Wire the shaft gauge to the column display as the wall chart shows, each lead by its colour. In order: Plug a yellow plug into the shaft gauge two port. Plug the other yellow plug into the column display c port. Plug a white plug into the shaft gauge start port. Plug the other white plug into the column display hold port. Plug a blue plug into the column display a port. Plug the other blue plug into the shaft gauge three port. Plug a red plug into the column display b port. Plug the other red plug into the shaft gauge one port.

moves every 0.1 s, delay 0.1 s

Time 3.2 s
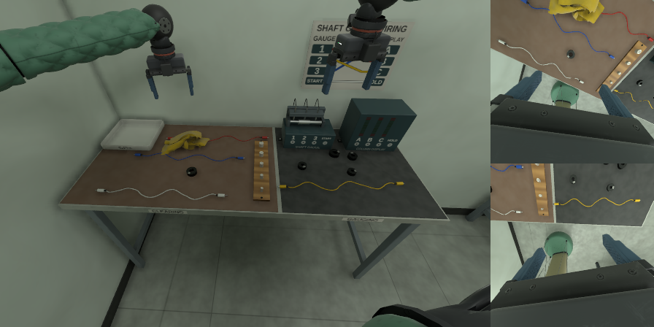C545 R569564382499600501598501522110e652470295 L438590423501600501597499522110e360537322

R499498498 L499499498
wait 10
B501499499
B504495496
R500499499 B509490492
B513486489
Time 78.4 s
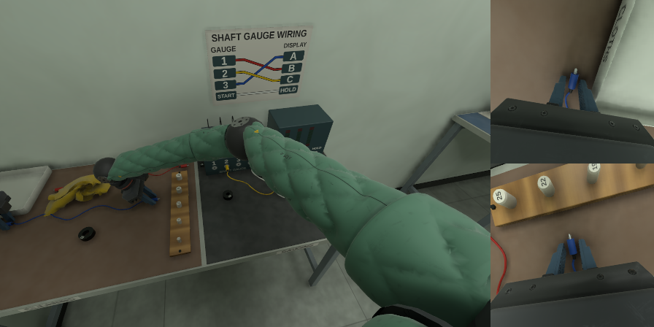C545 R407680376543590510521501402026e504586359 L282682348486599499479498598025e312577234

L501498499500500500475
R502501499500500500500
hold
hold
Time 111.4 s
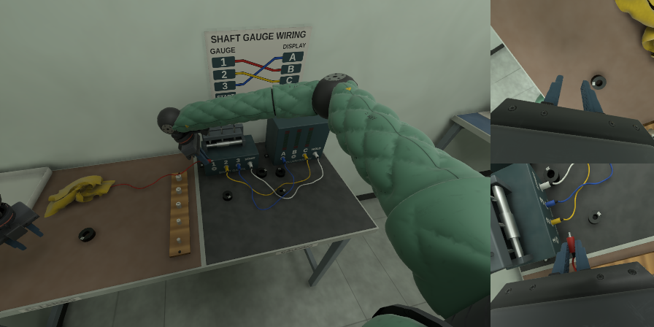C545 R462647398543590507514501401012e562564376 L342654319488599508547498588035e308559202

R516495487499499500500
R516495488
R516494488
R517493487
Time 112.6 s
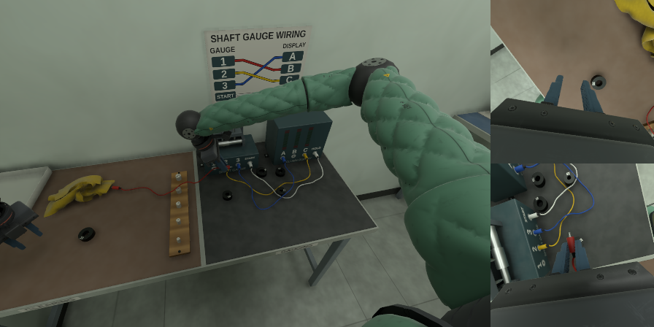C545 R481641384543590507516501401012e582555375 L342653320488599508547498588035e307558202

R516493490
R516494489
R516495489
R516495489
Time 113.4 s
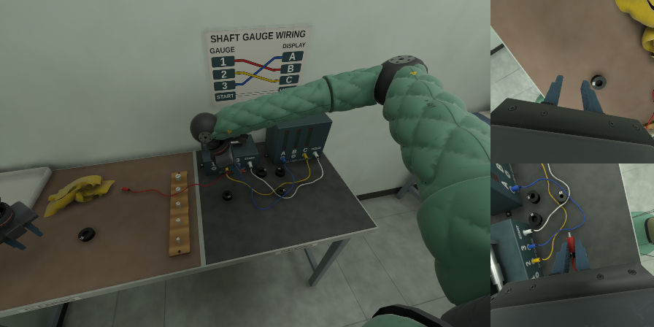C545 R495637374542590508517501402012e596553372 L341653320488599508547498588035e307559202

R515495489
R514494490
R513494491e505496499
R510495493499499499500
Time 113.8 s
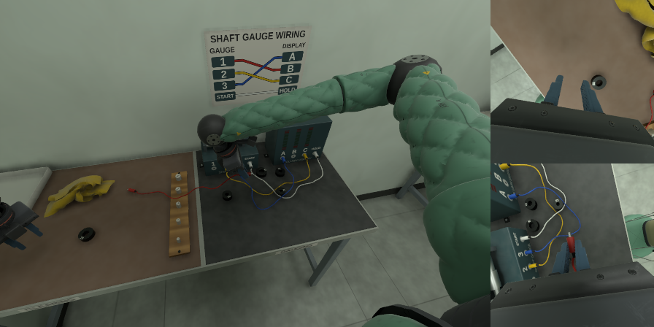C545 R501635370542590508517501402012e601552370 L341653320488599508547498588035e307559202

R508496495
R505498497500500500500
hold
hold
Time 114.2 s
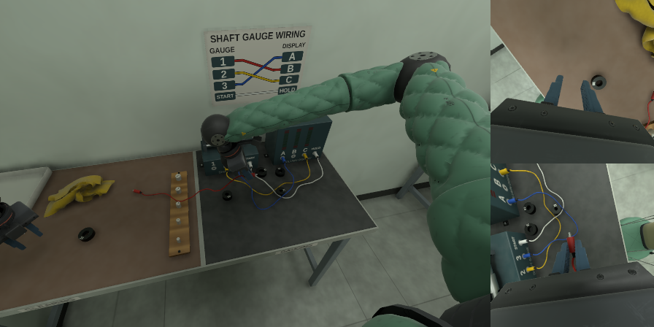C545 R504634368543590508518500402012e604550369 L341653320488599508547498588035e307559202

hold
hold
hold
hold
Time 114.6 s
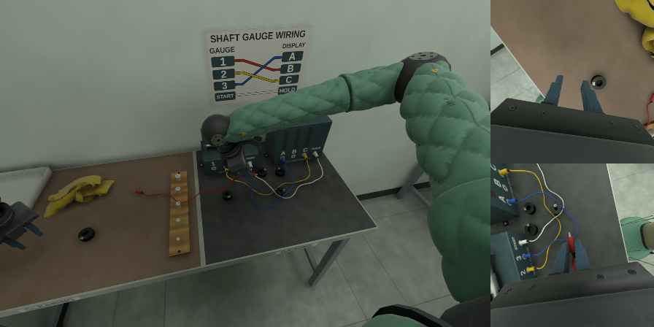C545 R504634368543590508518500402012e604550369 L341653320488599508547498588035e307559202

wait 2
L502498500
L506498503500499501500
L510498506
L517498510500499500500
L522498513
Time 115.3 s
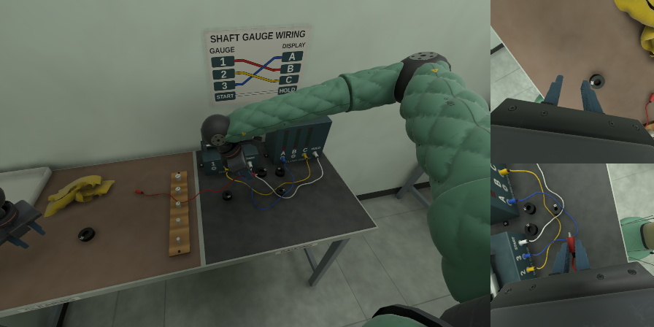C545 R504634368543590508518500402012e604550369 L343653321487599508546499589035e307560205

L527498518500498500500
L530498521
L529499523500498500500
L528501524500498500500
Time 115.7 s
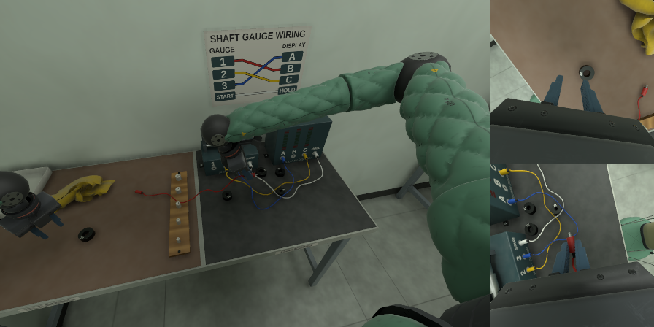C545 R504634368543590508518500402012e604550369 L354653329487599508544499590035e307564216

L527502525500498500500
L528503526500498500500
L528503526500497501500e509514545
L526502526
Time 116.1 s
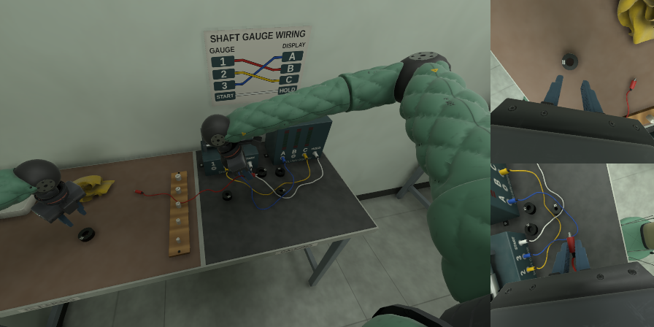C545 R503634368543590508518500402012e604550369 L366655340487599507541499591035e309571231

L525500528501498500500
L523501528501497500500
L521500528
L519501528500498500500
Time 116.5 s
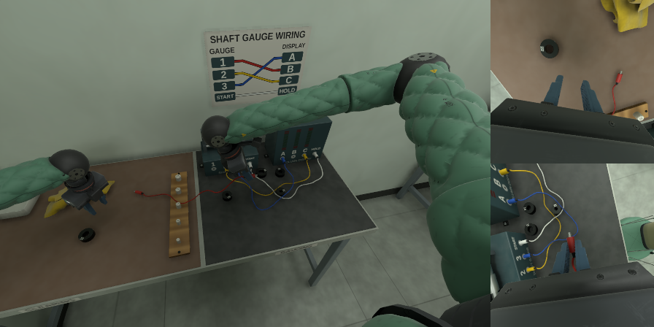C545 R503635367543590508518500402012e603550369 L376657352487599506537499593035e313577247

L517505528500498500500
L515509528500498500500e515511536
L512512530501498500500
L511514532501498500500
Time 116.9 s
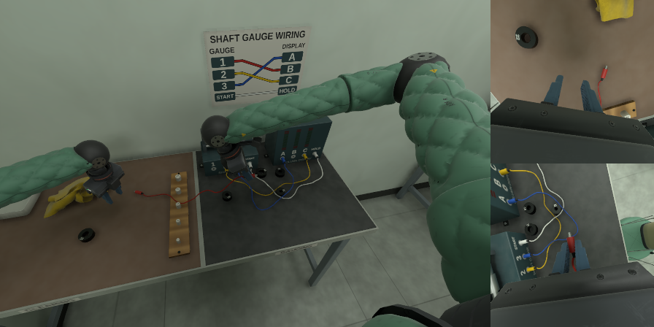C545 R503634367543590508518500402012e603550369 L383659365487599505534499594035e318581261

L509517532500498500500
L508518531500498500500
L507517526501498501500
L506515521501499501503e517510524
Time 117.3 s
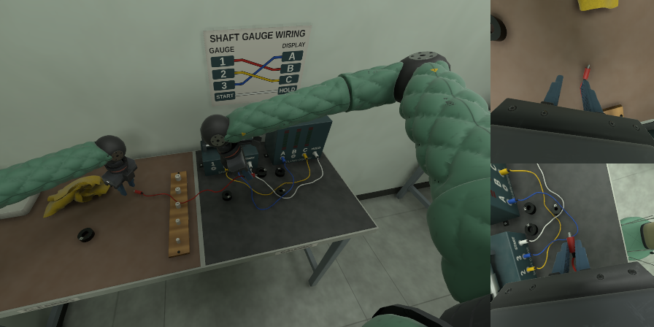C545 R503634367543590508518500402012e603550369 L386667379487599505531499595035e325586273

L504510515501499500500
L502505510
L502502504500500500496
hold
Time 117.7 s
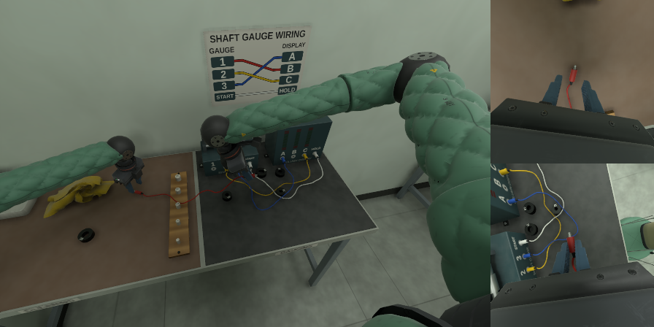C545 R503634367543590508518500402012e603550368 L388673386486599505530499596038e329589279

hold
L501498499500500500506
hold
hold
hold
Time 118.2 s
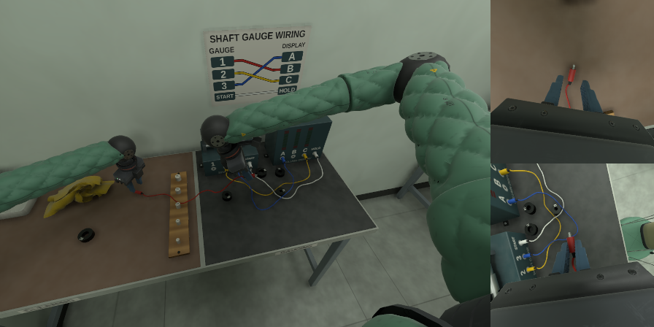C545 R503634367543590508518500402012e603550368 L388673387487599505530499595034e330589280

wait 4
L501501499501500500503
L501504499501500500496
L501507498
L501509498500499501494
L501511499
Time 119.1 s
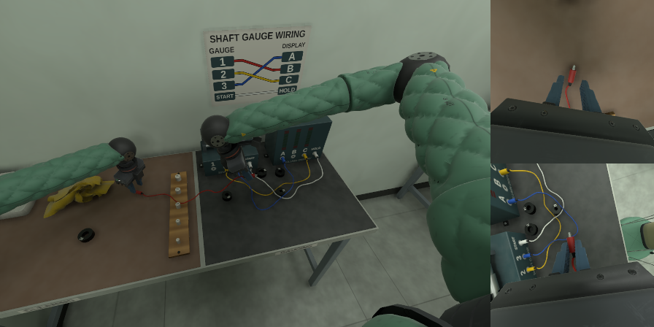C545 R503634367543590508518500402012e603550368 L388675387487599506530498595030e330590279

L502512499500500500500
L502512499
L501509499501500500497
L500506499
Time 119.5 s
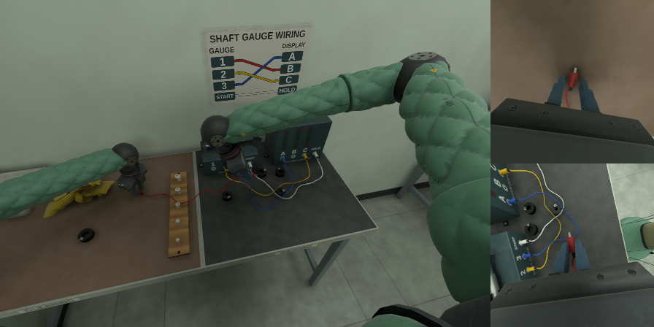C545 R503634367543590508518500402012e603550368 L388681386486599505529499596028e331593279

L500504499
hold
hold
L502499499500500500474
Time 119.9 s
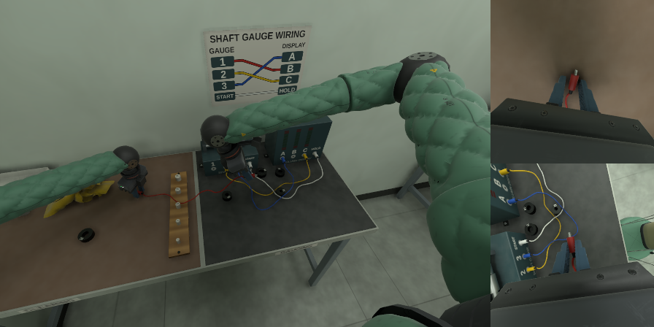C545 R503634367543590508518500402012e603550369 L388683386486599506529498596026e331594279

hold
hold
hold
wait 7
R501498499500499500500 L502494498e503498507
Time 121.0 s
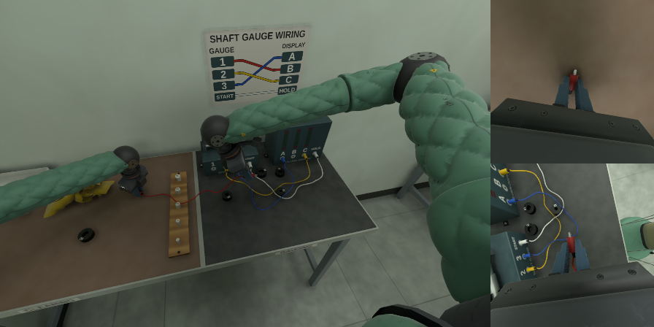C545 R503634367543590508518500402012e603550369 L388683386486599506529498596013e331594279

R502498499500498500500 L504489497
R503498499501497501500 L505482496500501500500
R505497500501496501500 L507476494
R507497501500494500500 L509471493499502500500
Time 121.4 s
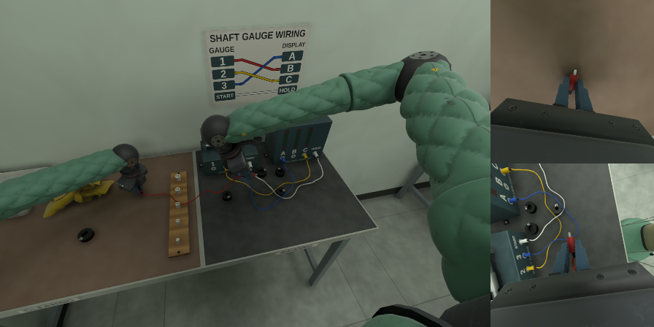C545 R503634367543590509520500402012e604550368 L389681386486599506529498596013e330592279

R508497501500492500500 L511469492499503500500
R510498502500491500500 L513469492500504500500e500490506
R512498503500490500500 L516470491500504500500
R514497505500489500500 L519472490499505500500
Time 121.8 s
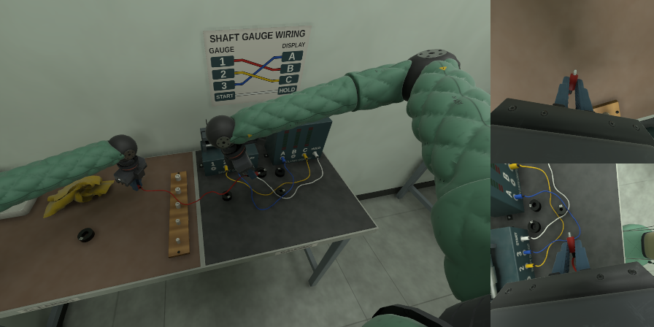C545 R506633368541590514530501405012e607548367 L393669383487599506533499594013e328587278

R516497505500489500500 L520474489499506500500
R519498506500488500500 L521475488500507500500
R521498506500488500500 L522477488500508500500
R521498506500488500500 L523478489500508500500
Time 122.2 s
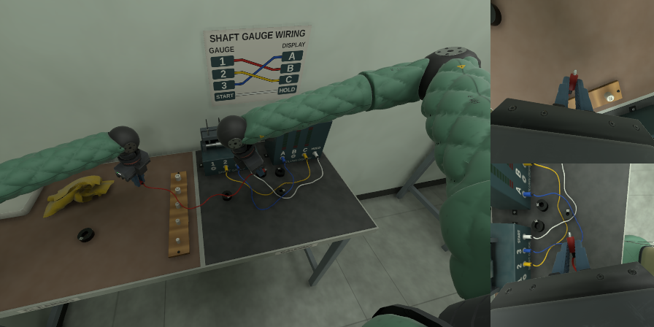C545 R513632370538590521548501412012e615546364 L401656378487599507542499591013e327584279

R522499507500487500500 L526477489500508500500e506493513
R522499508501487500500 L527479490500509500500
R523498509501487501500e524495486 L528481490499510500500
R524497509500486500500 L528483491499510500500
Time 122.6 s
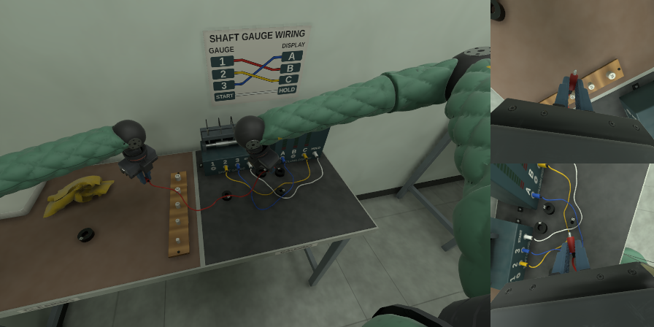C545 R523632374533590528564501423012e626545358 L412647374488599509554498584013e328580282

R526497508500485500500 L528484493500511500500
R525498507500485500500 L528488494500511500500
R523498508500485500500 L528488495500510500500
R521499510500485500500 L529491496500511500500
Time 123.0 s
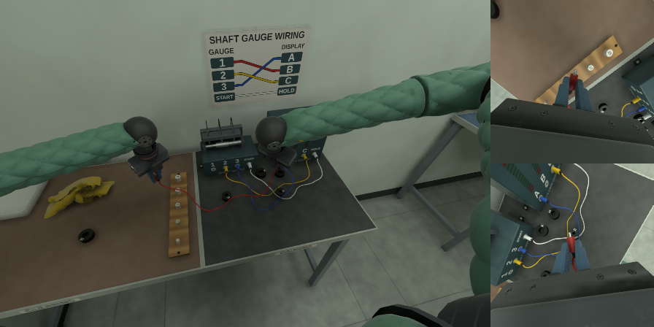C545 R534633378526590535579501439012e639544349 L423642371490599511566499575013e331580287

R520499510500485500500 L528495498500511500500
R519499510500485500500 L526498500500511500500
R517499510500485500500 L526499501500510499500
R515500510501485500500 L525500502500510499500e515501519
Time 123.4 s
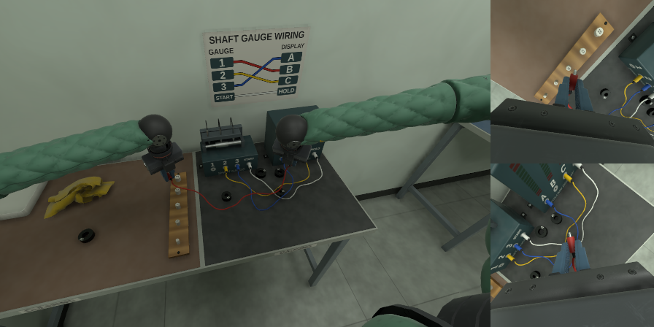C545 R542633382518590539590501456012e651544340 L434640370491599512576499564013e336581294

R515500510501485500500e515500484 L525500502500511500500
R516501510500485500500 L524498503500511500500
R517500511500485500500 L526497504500511500500
R517501510500485500500 L527496503501511500500
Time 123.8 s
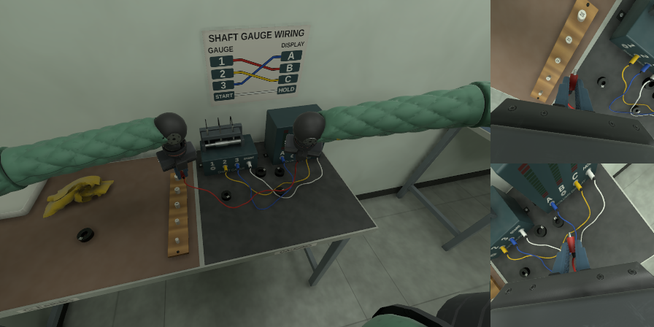C545 R550633388508590543598501480012e659542330 L447639372494599513587499549013e342580302

R516502510500485500500 L529498502501511500500e520500520
R515503510500485500500 L529498503500511499500
R516504511500485500500 L528499505500511499500
R515508513500487500500 L526502508500509500500
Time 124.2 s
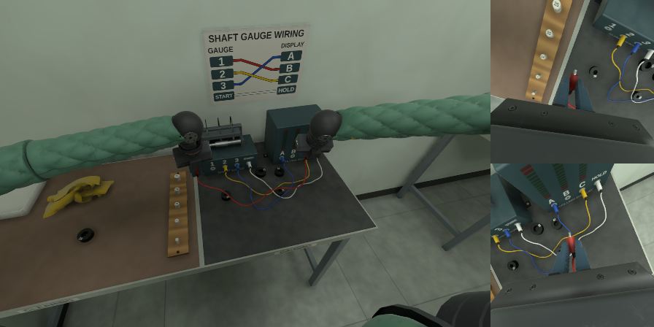C545 R558635394498590543600501503012e666544321 L459638374496599514594499534013e349580310

R513512515501490500500 L523505512500507500500
R508519516501494500500 L513513515500504500500
R503524516500497500500e489503516 L505522516501502499500
R499525516500498500500 L501526516501502499500
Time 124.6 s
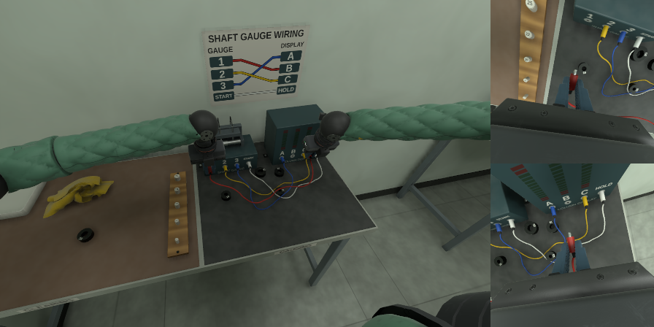C545 R563641401491590543598501519012e668546318 L468642380497599514597499524013e357582316

R498523517 L500527516
R498524516500499500500 L499527517e514512507
R498523516500499500500 L498525518
R497523516e481506523 L498524518
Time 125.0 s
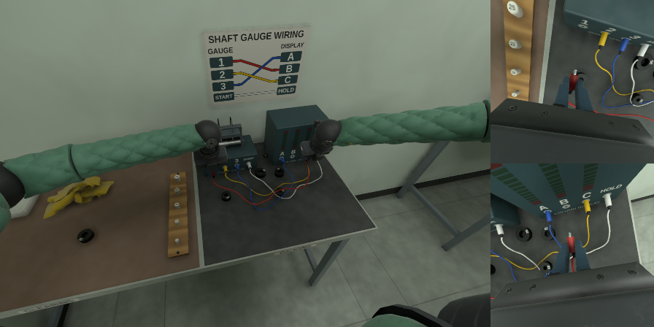C545 R564653408490590542598501521012e664549325 L469655387498599514598499522013e361588317

R496522517 L497524518500501500500
R496522518 L495523520
R497521519 L494521520501500500500
R496519518 L494519519
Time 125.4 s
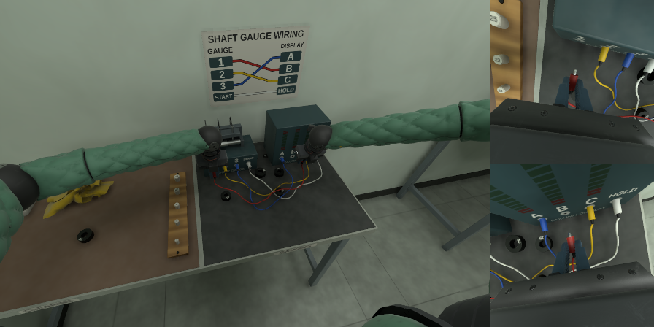C545 R562664417490590542598501522012e657552332 L468666396498599514598499521013e365592318

R495515516 L496516517
R495511512 L497511513
R496506507 L497506508
R497502502e488502511 L498502503
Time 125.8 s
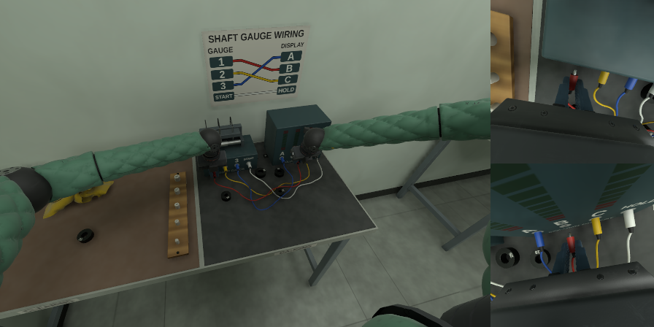C545 R561672424490590542598501522012e652555337 L466674404498599514598499522013e369595319

hold
hold
R500499499
hold
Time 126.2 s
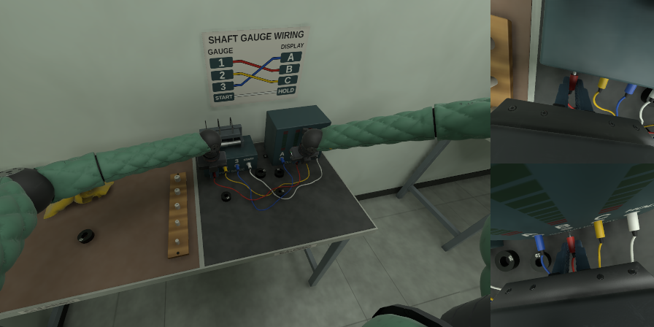C545 R560673425490590542598501521012e650555339 L466675405498599515598499522013e370596319

hold
R498498498 L498498499
R497498498
hold
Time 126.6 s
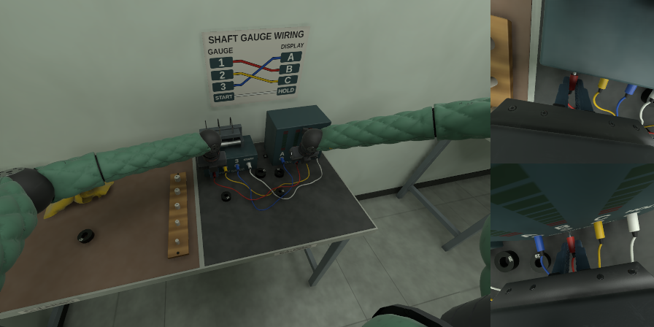C545 R560673425490590542598501521012e650555339 L466675405498599515598499522013e370596319

hold
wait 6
L499498499
R499497500 L499497500
R499496500 L499496500
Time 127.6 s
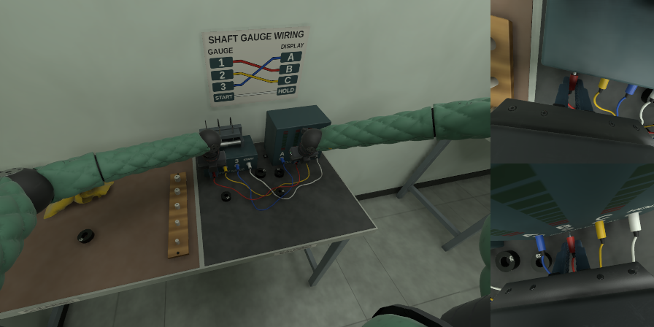C545 R560673425490590542598501521012e650555339 L465675405498599515598499522013e369596319

R498496500 L499497500
L499498500
hold
hold
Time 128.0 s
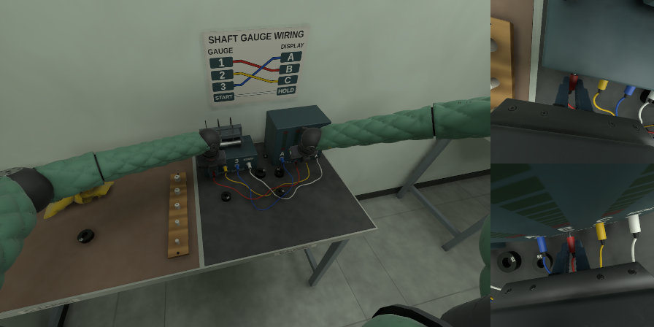C545 R559673426490590542598501521012e650555339 L465675406498599515598499522013e370596319

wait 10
R499498499 L499498500
R498497500 L498499501
R498497502 L498499502
R498498503 L498498502
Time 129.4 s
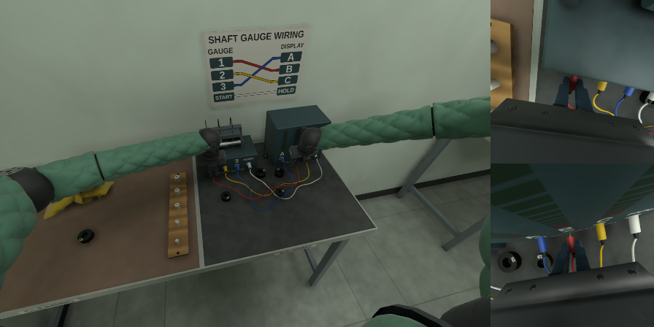C545 R559673426490590542598501521012e650555340 L465675406498599515598499522013e370596320

R498497503 L498498502
R498497503 L498499503
R498498505501499500500 L498499504
R498498506 L498499504e507499507
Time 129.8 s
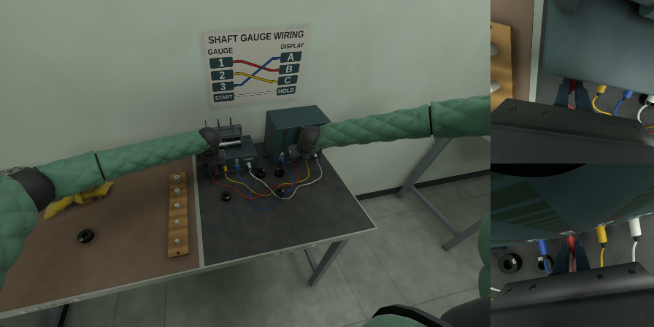C545 R559673427490591541598501521012e648555341 L465675407498599514598499522013e370596320

R498497506e491501508 L498499505
R498497507 L497499506
L497499506
hold
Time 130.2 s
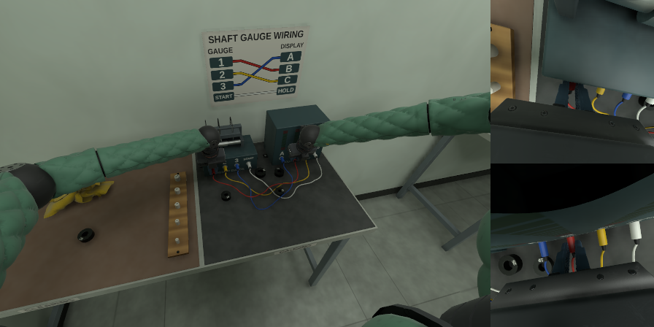C545 R558672430489591541597501522012e647554343 L464674409498599514598499522013e371594322

hold
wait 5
R499497502 L498498500
R499497500501500500516 L498498499501500500515
hold
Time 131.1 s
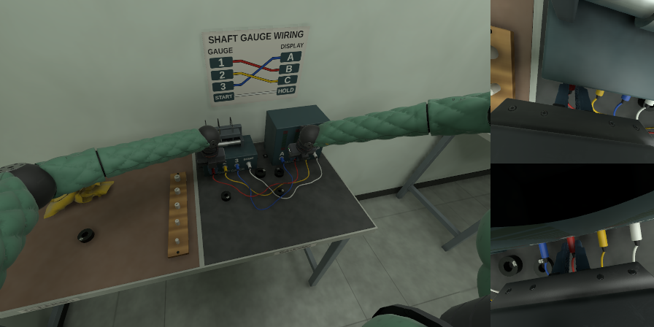C545 R558672429490591541598501522012e647554342 L464674409498599514598499521013e371594322

hold
R499497497501500500500
hold
R500497498
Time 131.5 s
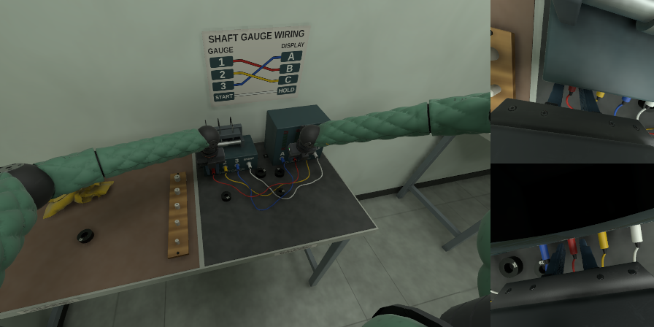C545 R558672429489590542597501522028e648554341 L464674409498599514598499522028e370594320

hold
hold
hold
hold
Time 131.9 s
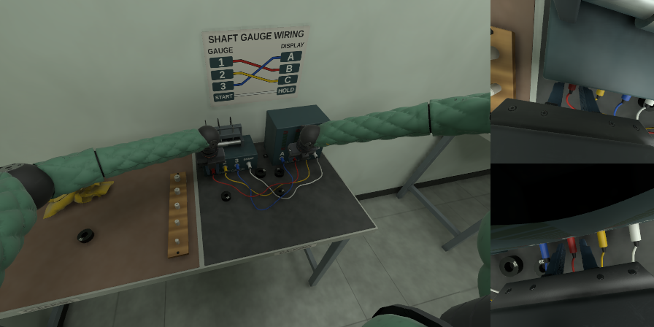C545 R558672429489590542598501522028e648554341 L464674409498599515598499521028e370594321

hold
hold
hold
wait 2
R500494496 L500494498
